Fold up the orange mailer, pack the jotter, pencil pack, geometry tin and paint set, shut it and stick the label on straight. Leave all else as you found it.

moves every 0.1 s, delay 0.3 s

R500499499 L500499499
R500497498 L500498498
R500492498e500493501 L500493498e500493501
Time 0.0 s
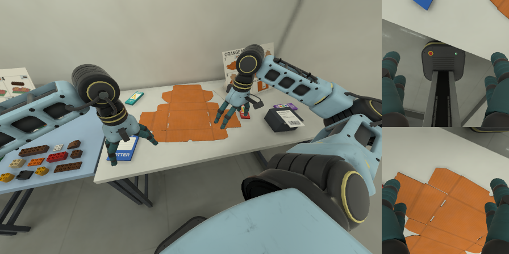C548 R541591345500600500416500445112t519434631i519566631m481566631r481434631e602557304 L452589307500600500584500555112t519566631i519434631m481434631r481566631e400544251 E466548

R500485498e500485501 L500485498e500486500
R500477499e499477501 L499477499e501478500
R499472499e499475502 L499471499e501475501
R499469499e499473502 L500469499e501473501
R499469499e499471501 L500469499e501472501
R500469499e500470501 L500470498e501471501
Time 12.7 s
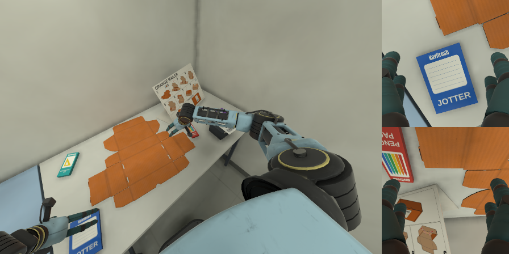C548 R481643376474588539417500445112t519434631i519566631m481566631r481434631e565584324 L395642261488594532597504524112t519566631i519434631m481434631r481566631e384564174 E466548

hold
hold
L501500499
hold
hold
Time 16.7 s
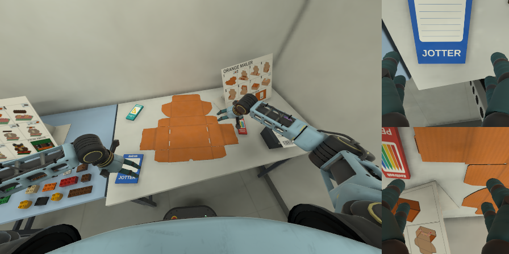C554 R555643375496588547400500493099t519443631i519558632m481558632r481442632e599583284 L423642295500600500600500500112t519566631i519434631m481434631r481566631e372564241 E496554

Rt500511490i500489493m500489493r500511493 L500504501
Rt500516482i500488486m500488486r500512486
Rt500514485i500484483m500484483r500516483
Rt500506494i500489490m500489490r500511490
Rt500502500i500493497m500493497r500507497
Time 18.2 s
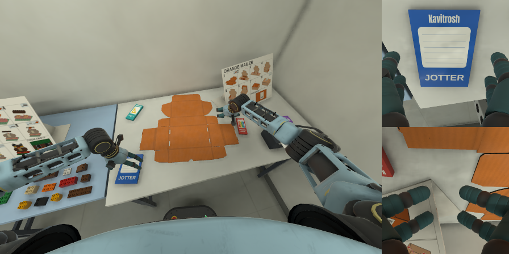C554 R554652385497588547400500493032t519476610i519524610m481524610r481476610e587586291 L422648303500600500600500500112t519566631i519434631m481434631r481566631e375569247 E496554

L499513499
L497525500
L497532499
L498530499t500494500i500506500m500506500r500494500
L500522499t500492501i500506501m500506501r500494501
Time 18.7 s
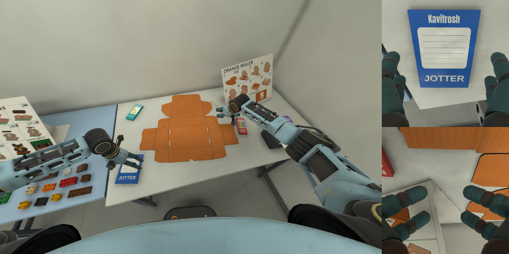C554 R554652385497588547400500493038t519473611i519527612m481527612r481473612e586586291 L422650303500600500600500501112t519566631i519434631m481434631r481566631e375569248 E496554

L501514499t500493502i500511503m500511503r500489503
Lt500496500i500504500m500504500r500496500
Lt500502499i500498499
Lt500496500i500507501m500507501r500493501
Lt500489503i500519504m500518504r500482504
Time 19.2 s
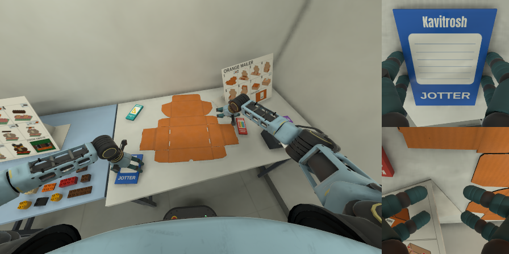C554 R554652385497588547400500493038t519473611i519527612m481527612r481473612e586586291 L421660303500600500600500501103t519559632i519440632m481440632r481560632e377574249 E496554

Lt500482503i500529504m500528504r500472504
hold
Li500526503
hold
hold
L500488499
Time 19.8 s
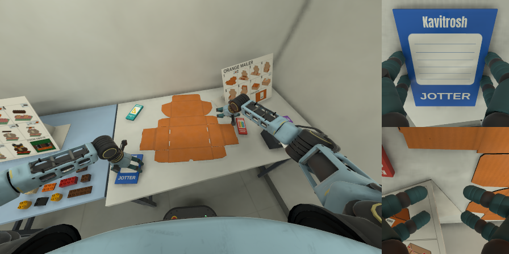C554 R554652385497588547400500493038t519473611i519527612m481527612r481473612e586586291 L421660303500600500600500501100t519557632i519442632m481442632r481558632e377574249 E496554

L500477500
L499473503
L497479508
L492488521500499500500
L487494535499498500500
L482497549500497500500
L479498557500496500500
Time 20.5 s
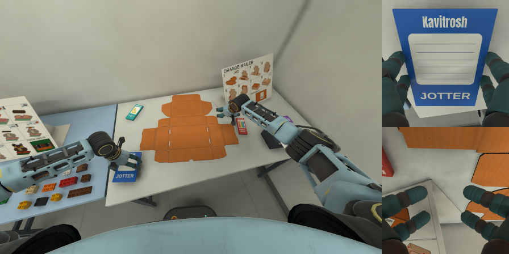C554 R554652385497588547400500493038t519473611i519527612m481527612r481473612e587586291 L421654304500600501600500500100t519557632i519442632m481442632r481558633e376571248 E496554

L477498561501496500500e519510535
L477498562501496500500
L477498562501496501500
L477498561501496501500
L480500554501497501500
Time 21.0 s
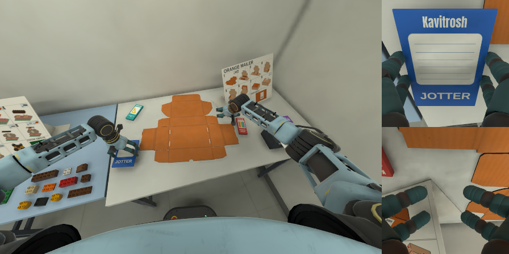C554 R554652385497588547400500493038t519473611i519527612m481527612r481473612e587586290 L414652323501600499600500505100t519557632i519442632m481442632r481558633e381575258 E496554

L483502545501497501500
L489508530
L494514516
L497519506
L499521501
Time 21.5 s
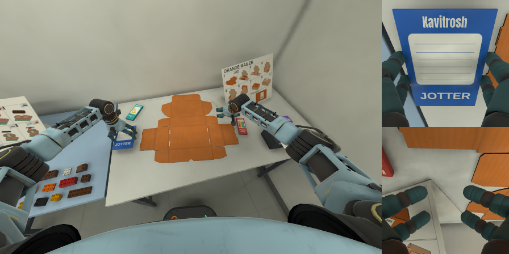C554 R554652385497588547400500493038t519473611i519527612m481527612r481473612e587586290 L405653347501600499600499510100t519557632i519442632m481442632r481558633e393578274 E496554

L500516499
hold
hold
L500501499
hold
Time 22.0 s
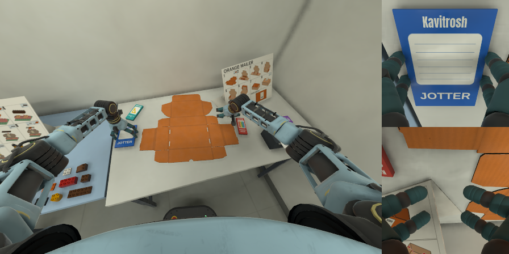C554 R554652385497588547400500493038t519473611i519527612m481527612r481473612e587586290 L403660351500600499599500511100t519557632i519442632m481442632r481558633e400581278 E496554

hold
L500499499
hold
hold
hold
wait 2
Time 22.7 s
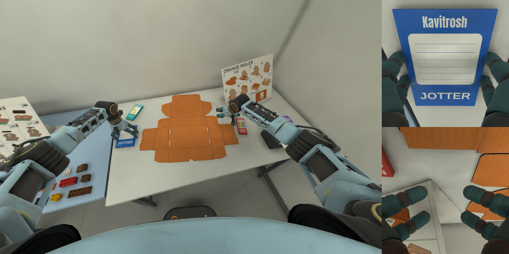C554 R554652385497588547400500493038t519473611i519527612m481527612r481473612e586586291 L403660352500600500599500510100t519557632i519442632m481442632r481558633e400581279 E496554

hold
hold
Lt500489502i500519503m500518503r500482503
Lt500497501i500505501m500505501r500495501
Lt500501500i500499500m500499500r500501500
Lt500503500i500497500m500497500r500503500
Lt500504500i500497500m500497500r500503500
hold
hold
Lr500501501
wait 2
L501498499
L501495499
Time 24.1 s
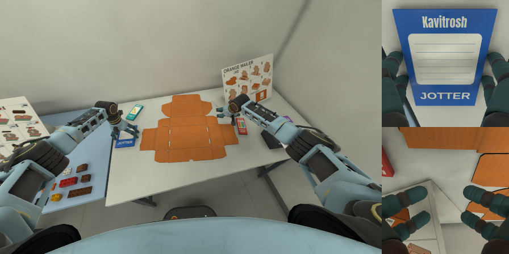C554 R554652385497588547400500493038t519473611i519527612m481527612r481473612e587586290 L403660352500600500599500511109t519562632i519437632m481438632r481562633e400581278 E496554

L500488499
L500473499t500501500r500500499
L500462498t500502500i500498500m500498500r500502499
L500467498t500503499m500497499r500503498
Li500497499
Lm500498499r500502499
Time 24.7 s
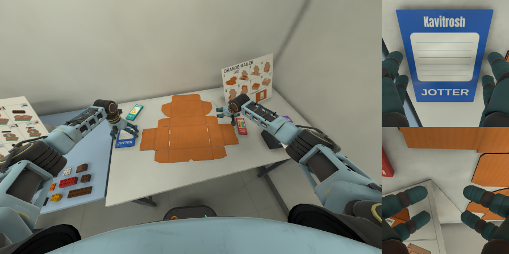C554 R554652385497588547400500493038t519473611i519527612m481527612r481473612e587586290 L403657351500600500599500511109t519563632i519437632m481438632r481562633e398580278 E496554

R500500499
hold
Lr500501500
hold
hold
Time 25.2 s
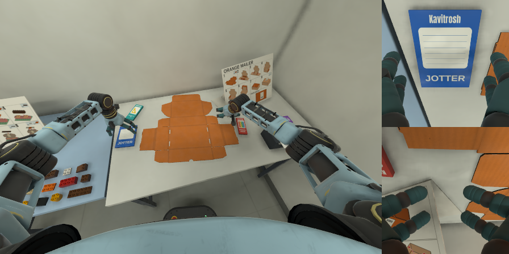C554 R554652385497588547400500493038t519473611i519527612m481527612r481473612e587586290 L403649351500600500599500511112t519566631i519434631m481435631r481565631e395577277 E496554

L501498498
hold
hold
hold
hold
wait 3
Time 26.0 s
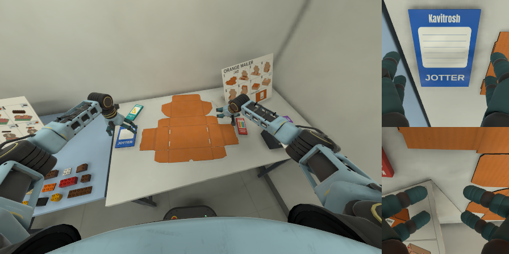C554 R554652385497588547400500493038t519473611i519527612m481527612r481473612e587586290 L403649351500600500599500511112t519566631i519434631m481434631r481566631e395577276 E496554

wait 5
L504498500503515500500t500493500i500507500m500507500r500493500
L509496502505529501500t500488500i500512500m500512500r500488500
L517494505506541502500t500488500i500512500m500512500
L524491507507545503500t500489500i500511500m500511500r500490500
L532489510507546503500t500489499i500511500m500511500r500490499e503496506
L537488513507546504500t500489494i500511496m500511495r500490499e506495509
L540488514507546505500t500488488i500511491m500511491r500489495
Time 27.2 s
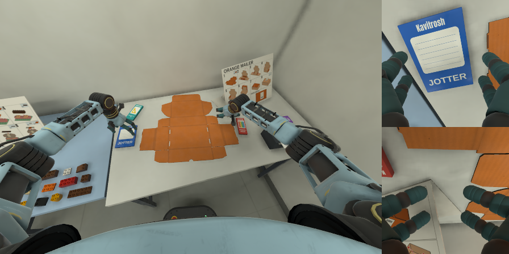C554 R554652385497588547400500493038t519473611i519527612m481527612r481473612e587586290 L407648353499600505598502479092t519554631i519445631m481446631r481556632e394577276 E496554

L542489515506546506500t500484482i500514485m500515484r500488487
L542489516506546507500t500486486i500516484m500515484r500483482
L542491516506546508500t500494494m500512488r500486484
L539493517507545509500t500497497i500506494m500505494r500495494
L536496516507545510500i500503497m500502498r500496496
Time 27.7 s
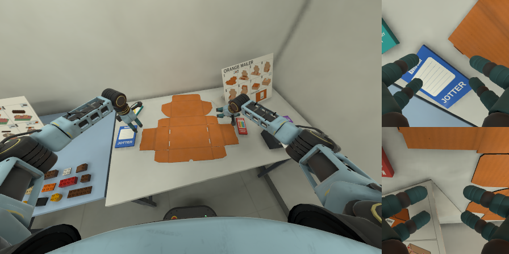C554 R554652385497588547400500493038t519473611i519527612m481527612r481473612e587586290 L424643359499599516559513420049t519530615i519466619m481466618r481537622e397576280 E496554

L530499516507545511500t500497498i500502499m500503499r500498500
L525502515506545512500t500500499i500501498m500501499r500498497e516496511
L518505514506545513500t500498499i500503498m500504498r500496498
L513508514506544513500t500501500i500500499m500499499r500500498
L507510513507544514500i500499500m500499500
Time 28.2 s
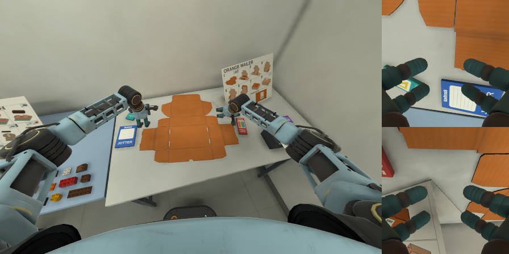C554 R554652385497588547400500493038t519473611i519527612m481527612r481473612e587586290 L436641366498597525503525403038t519527612i519473613m481473612r481528613e403575284 E496554

L501512512507544515500r500501500
L496514510507543517500
L492515509506543517500
L489515507506543518500
L487513506506542519500e499499500
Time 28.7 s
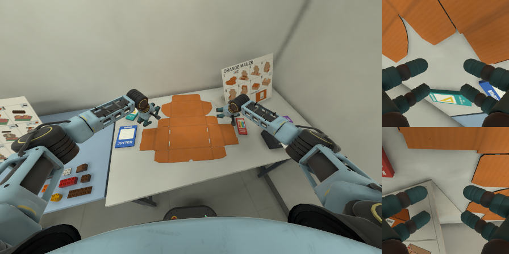C554 R554653385497588547400500493038t519473611i519527612m481527612r481473612e586586290 L440645372498594535441527424038t519527612i519473611m481473612r481527611e407575287 E496554

L488511504506542520500
L490508502506539520500
L494505500504528515500
L497502499502516508500
hold
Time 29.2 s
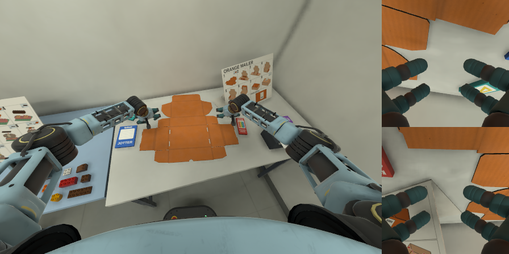C554 R554653385497588547400500493038t519473611i519527612m481527612r481473612e586586290 L436651376497590544404509474039t519527612i519473612m481473612r481527612e407576286 E496554

hold
L500499499
hold
R499505499 L500506499
R499517500 L499517500
R498526500 L498526500
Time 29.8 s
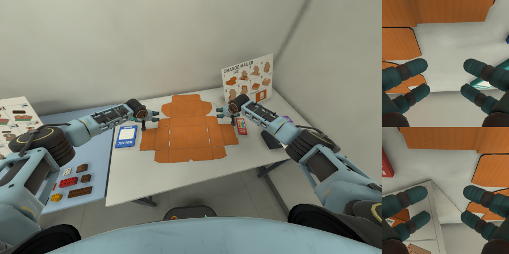C554 R554653385497588547400500493038t519473611i519527612m481527612r481473612e586586290 L435652376497588547400500494039t519527612i519473612m481473612r481527612e405575286 E496554

R499526499 L499526499
R499521498 L499521498
R500516497 L500517497
R500512497 L500511497
hold
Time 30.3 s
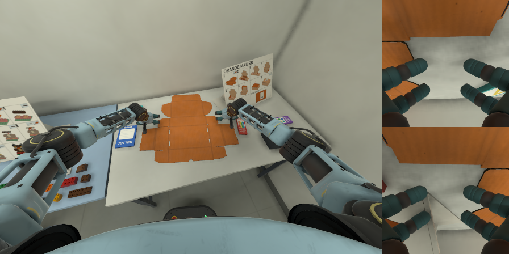C554 R554660385497588547400500493038t519473611i519527612m481527612r481473612e583588291 L435660376497589546400500494039t519527612i519473612m481473612r481527612e409579286 E496554

Rt500499501 L500506498
L500506499t500501501i500499501
hold
Ri500502502
R501506497t500498502 L500506498
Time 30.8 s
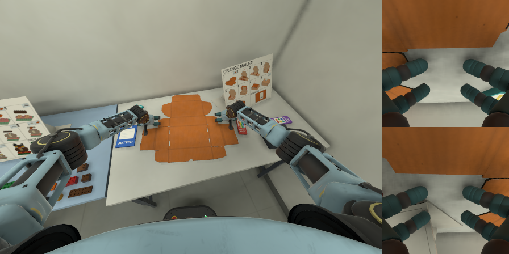C554 R553663386497588547400500493037t519474611i519526611m481527612r481473612e580589292 L435663377497588547400500494037t519527611i519473611m481473612r481527612e411581288 E496554

R501505492 L501504493t500502502i500498502
R502503486 L501502487
R503503479i500503502 L502502479
R505503474t500498502 L504502474t500502502
R507503466t500498502i500503502 L506503467e477497486
R509504460t500498502 L508503461e476497485
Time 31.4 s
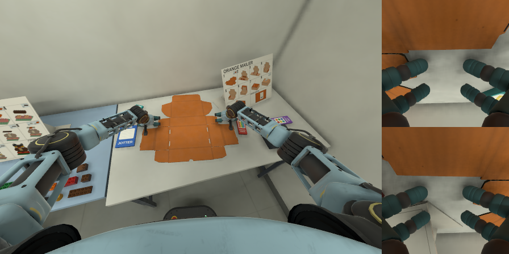C554 R553663384497588547400500493037t519473611i519526611m481527612r481473612e582589291 L435662375497589546400500494038t519527611i519473611m481473612r481527612e410580286 E496554

R509504455i500502502 L509503456
R510504454i500502502 L509503454
R510505453 L509503454
R509505454499501500500 L509503455
R508505459t500499500 L508504460
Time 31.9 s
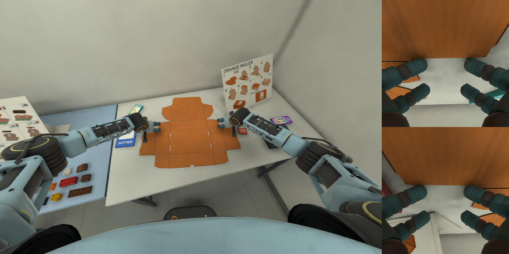C554 R556662371497588547400500493039t519472612i519528612m481527612r481473612e595590282 L437662363497588547400500494039t519528612i519473612m481473612r481527612e400579281 E496554

R507503466 L507502467
R505495479t500501499i500498499m500498499r500502499 L505494480t500501500
R503486490500500500500t500503499i500495498m500495498r500505498 L503485491t500500499
R501478496 L501477496
R499475492500501501500t500500499i500501500m500502501r500498501 L504475494500501500500t500507505i500491506m500491507r500509507
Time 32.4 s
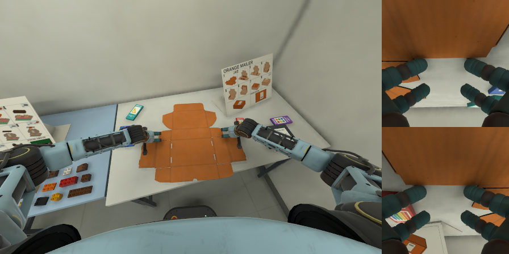C554 R559662354497588547400500494040t519472613i519528612m481527612r481473612e605588272 L440662346497588547400500494040t519528613i519473612m481473612r481527612e392579274 E496554

R491481476499509504500t500499500 L521479490495504501500t500516517i500484518m500483519r500517519e504490510
R483489460498518508500 L542483487490508501500t500519518i500479517m500478518r500521518
R477495448497525512500 L558487485485510501500i500485512
R476498443496528513500 L565489484483512502500t500508505
R474498442496529514500e504505485 L567489484483512502500
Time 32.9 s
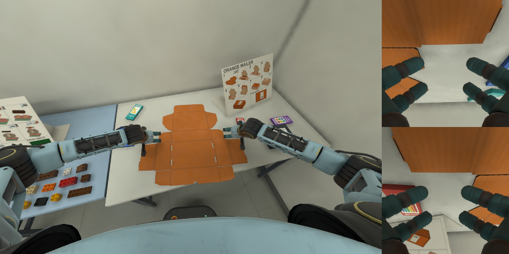C554 R559655349497588547400499496036t519473611i519526611m481526611r481474611e610584269 L443655342497589546400500495054t519535619i519465619m481466619r481534619e390576272 E496554

R473498441496529513500 L567489483483512502500
R473498441496529513500 L567489483483512502500
R473498441496529513500 L567489483482512502500
R473498441497529514500 L564491484483512501500
R473498441496529514500 L559495487484511501500
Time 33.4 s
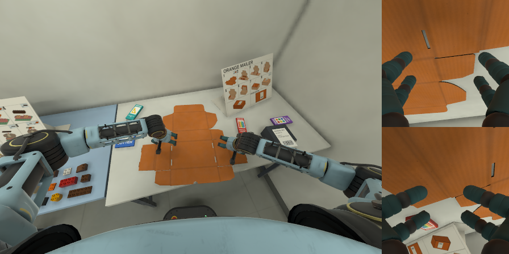C554 R549653327499590543407483533038t519473612i519527612m481528612r481472612e612586262 L468650336500597525401498511084t519550631i519450631m481449631r481550631e404576285 E496554

R473500441496529513500 L546506492489508500500
R472502444496530513500 L533518497494505500500
R472507453497532514500 L520528501
R474512463498535515500 L511532503e524510499
R475517472499537515500 L505530503
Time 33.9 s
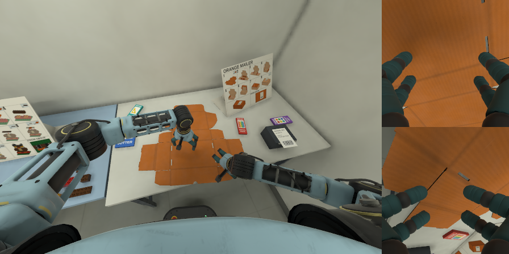C554 R538653303498592539433470568038t519473612i519527612m481528612r481472612e609592255 L493648330500600502404499526084t519550631i519450631m481449631r481550631e426578293 E496554

R477520478499536515500 L501525501
R483515485499526511500 L500515499
R491508492500515506500 L499507499
L498506499500500500500t500499500
hold
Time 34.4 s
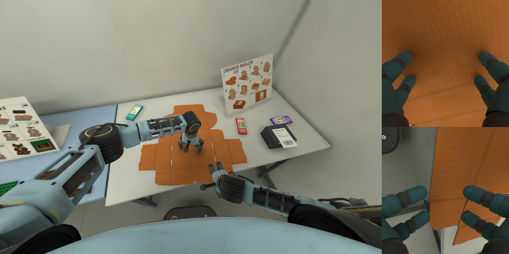C554 R528658289498593537480463591038t519473612i519527612m481528612r481472612e601603244 L499659331500600500404500528084t519550631i519450631m481449631r481550631e436582293 E496554

R499500500 Lm500501500
Lt500498500
R499505503
R499514509501499500500 Lm500501501r500501501
R498519515502499500500e497502507
R499517517503500500500
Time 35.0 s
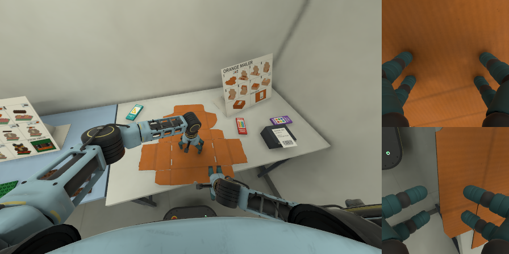C554 R526660287498593538495462592038t519473612i519527612m481528612r481472612e599606242 L499660332500600500404500528085t519551631i519450631m481449631r481550631e437582294 E496554

R499511516 Li500499501
R499503515 Lt500498501
R499495513
R499486511 Lm500501500
R498477511
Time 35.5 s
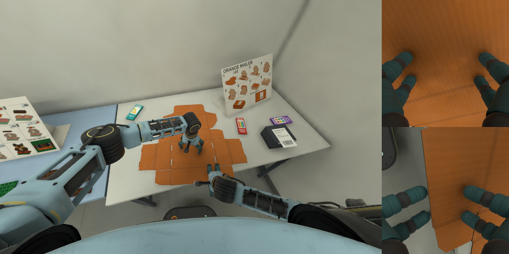C554 R525666293498592540494460591038t519473612i519527612m481528612r481472612e597607244 L499660332500600500404500528084t519550631i519450631m481450631r481550631e437582294 E496554

R498469513 Lt500499500m500502500
R498464519r500501499
R498463527 Lr500501500
R499466533500500500500t500502499i500497499m500497499r500503499
R500472539501500500500t500506497i500492496m500491496r500509496
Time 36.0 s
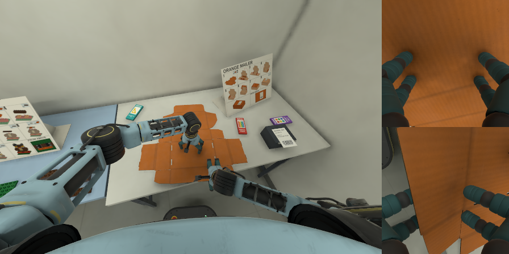C554 R525661297498591540494460591039t519472612i519527612m481528612r481472613e597607247 L499660332500600500404500528083t519550631i519450631m481450631r481550631e437582294 E496554

R501480541502500500500t500510496i500487494m500486494r500514494e495497524 Li500498500
R502489541503500500500t500510495i500488494m500488494r500515493 Li500499500
R502498538503500500500t500507495i500493495m500493495r500510494 Lm500500499
R502505534t500506497i500496498m500496498r500506497 Lm500499500
R501508527t500503500i500499501m500500501r500503499
